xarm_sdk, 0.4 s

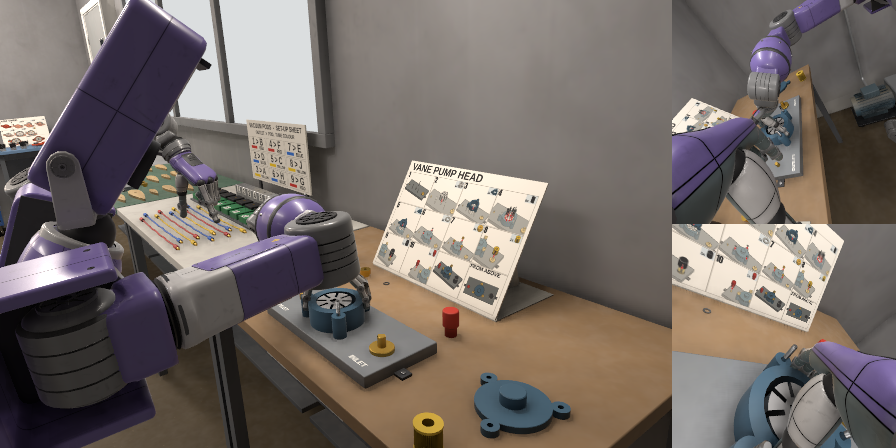R 525 116 59, 3 0 -100, 89 -46 3, 96, tips 15 -11 123, 20 111 119, 4 112 125, -13 110 121. L 336 367 230, 0 1 -100, -48 87 1, 63, tips 15 8 124, 15 -96 126, 6 -44 75, -10 -41 66. Base. Camera 104 -717 517, 44 85 -30, 87 -48 -7
right.set_servo_cartesian([525.2, 116.4, 59.0, 178.3, -0.7, 62.9])
right.set_gripper_position(850)
right.move_thumb(15.4, -11.1, 122.6)
right.move_index(20.3, 111.4, 118.7)
right.move_middle(3.8, 111.9, 124.9)
right.move_ring(-12.8, 110.3, 121.1)
left.set_servo_cartesian([336.4, 367.4, 230.5, 179.7, 0.1, -151.0])
left.set_gripper_position(554)
left.move_thumb(15.2, 7.6, 123.9)
left.move_index(15.2, -96.4, 126.5)
left.move_middle(6.0, -43.6, 74.5)
left.move_ring(-10.0, -40.7, 65.7)
base.move(0.0, 0.0, 0.0)

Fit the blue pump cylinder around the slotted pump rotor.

right.set_servo_cartesian([525.1, 116.4, 59.0, 178.4, -0.6, 62.9])
right.move_thumb(15.4, -15.3, 121.7)
right.move_index(20.3, 117.1, 114.8)
right.move_middle(3.7, 116.3, 121.6)
right.move_ring(-12.9, 114.6, 117.9)
left.set_servo_cartesian([336.4, 367.4, 230.4, 179.6, 0.1, -151.0])
left.set_gripper_position(326)
left.move_thumb(15.2, -14.3, 124.4)
left.move_index(15.2, -83.2, 125.3)
left.move_middle(6.5, -43.5, 74.9)
left.move_ring(-10.0, -40.6, 65.8)
